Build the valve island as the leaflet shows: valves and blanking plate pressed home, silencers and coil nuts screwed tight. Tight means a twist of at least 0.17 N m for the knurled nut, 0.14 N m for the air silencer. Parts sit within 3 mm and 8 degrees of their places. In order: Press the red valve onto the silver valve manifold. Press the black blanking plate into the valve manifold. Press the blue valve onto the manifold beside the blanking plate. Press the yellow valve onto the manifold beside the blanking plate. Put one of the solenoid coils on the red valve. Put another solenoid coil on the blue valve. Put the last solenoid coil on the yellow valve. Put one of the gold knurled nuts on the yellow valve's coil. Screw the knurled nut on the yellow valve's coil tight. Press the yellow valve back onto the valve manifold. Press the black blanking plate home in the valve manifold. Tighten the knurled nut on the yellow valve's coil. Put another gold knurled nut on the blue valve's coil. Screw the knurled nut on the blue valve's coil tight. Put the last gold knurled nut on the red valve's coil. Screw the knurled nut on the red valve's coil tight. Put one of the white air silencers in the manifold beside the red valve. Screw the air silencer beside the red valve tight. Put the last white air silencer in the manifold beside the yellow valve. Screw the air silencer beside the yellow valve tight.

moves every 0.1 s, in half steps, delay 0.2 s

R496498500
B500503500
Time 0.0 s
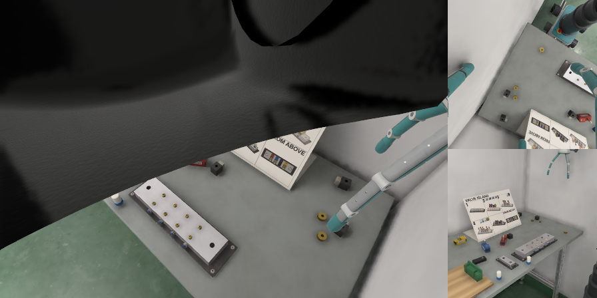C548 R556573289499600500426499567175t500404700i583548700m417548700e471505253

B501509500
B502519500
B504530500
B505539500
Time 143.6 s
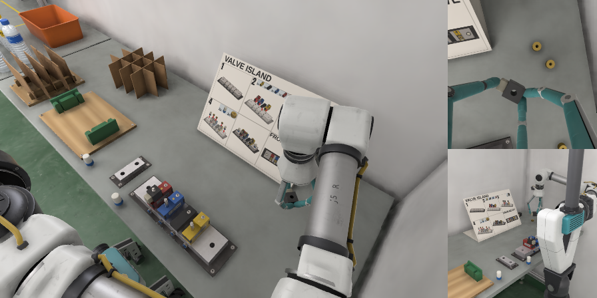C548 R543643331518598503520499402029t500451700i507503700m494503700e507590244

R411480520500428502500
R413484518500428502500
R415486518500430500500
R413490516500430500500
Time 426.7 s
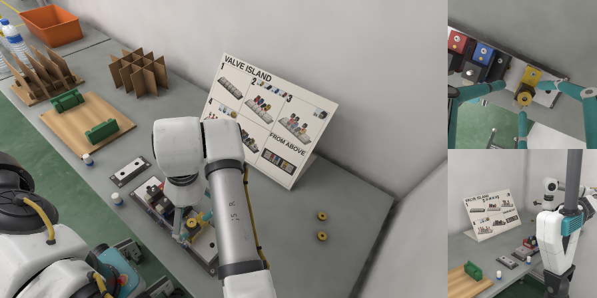C548 R482648320500600501568501427059t500463700i531518699m469518699e502597236

hold
R496496500
hold
R496492502500494500500
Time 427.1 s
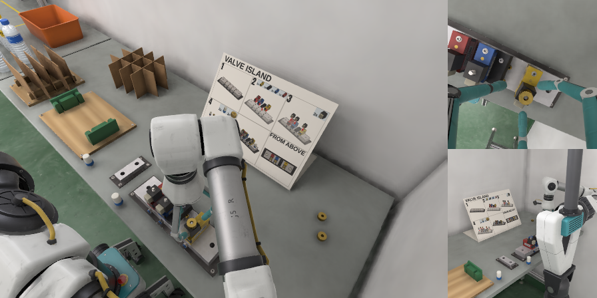C548 R481648320500600500568500427059t500464700i531518699m469518699e503598237

R496486504500490500500
R497476506498482500500
R497470506498478500500
R497472506498478500500
R496478504500482498500
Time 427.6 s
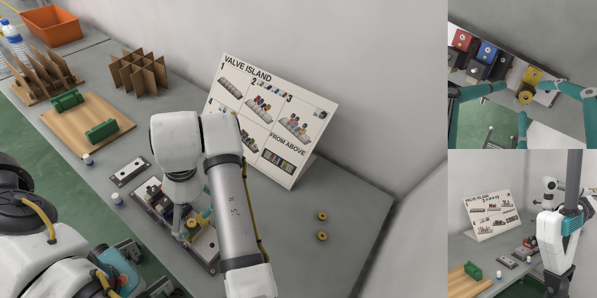C548 R481646320500600500574500432059t500464700i531518699m469518699e504600240

R496486502
hold
hold
hold
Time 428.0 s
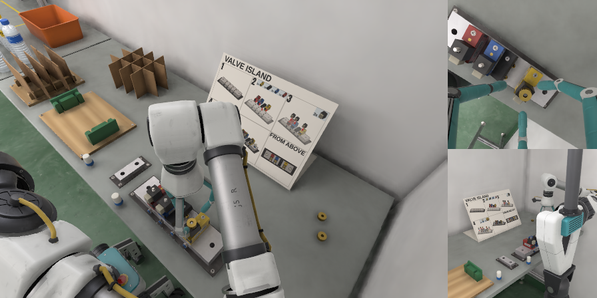C548 R481643321501600500580499440059t500464700i531518699m469518699e505601242

Rt500490501i496498501m504497501
hold
Rt500490501i496497501m504497501
Rt500490500i495497500m505497500
Rt500490500i494497500m506497500
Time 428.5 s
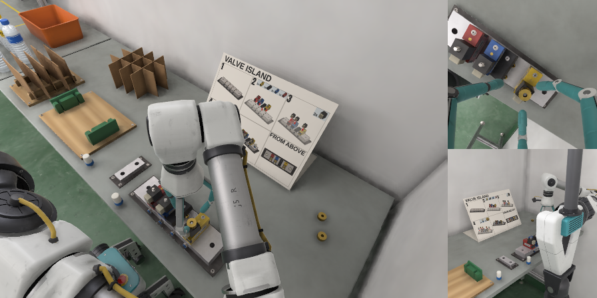C548 R481643321501600500580499440060t500454701i527516700m473516700e505601242

Rt500490500i494497500m506496500
Rt500490500i494497500m506496500
Rt500491500i494496500m506496500
Rt500493500m504498499
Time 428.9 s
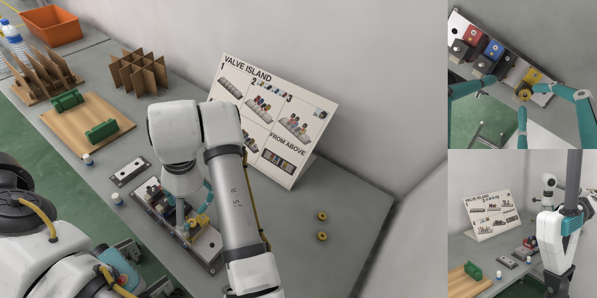C548 R481643321501600500580499440058t500442701i521512700m479512700e505601242

Rt500495500
Rt500495500
Rt500496500
Rt500496500
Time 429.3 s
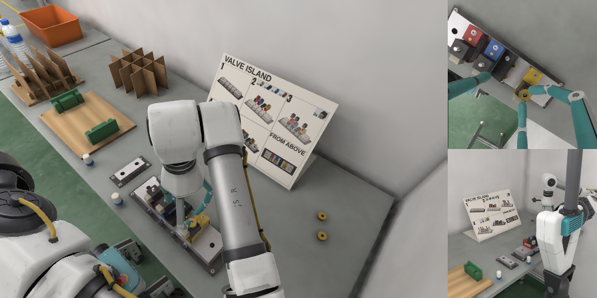C548 R481643321501600500580499440056t500432701i516509700m484509699e505601242

R496496502498498500500t500497500
R496496504498492500500t500497500
R495496511498484500500t500497500e502498504
R493496515498472500500t500497500
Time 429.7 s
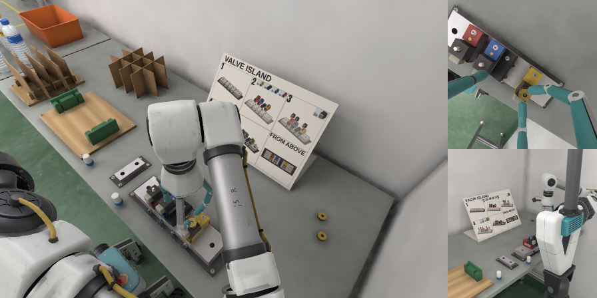C548 R481642321501600500580499440060t500427701i515509700m484509699e506602243

R491496517498462500500t500497500e510496517
R492498521498458498500t500497500e512494521
R494498523496456498500t500497500e512490521
R494496521496456498500t500497500
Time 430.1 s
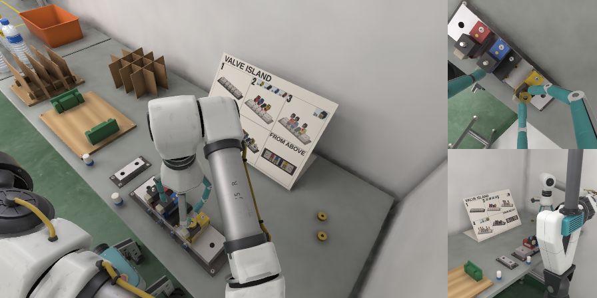C548 R481642323501600498590499456062t500423701i515509700m484509699e508602248

R492496519496456498500t500497500e508488517
R494498519498456498500t500497500e507486515
R494496521498456500500t500497500e507482515
R494496521496456500500t500497500e507484515
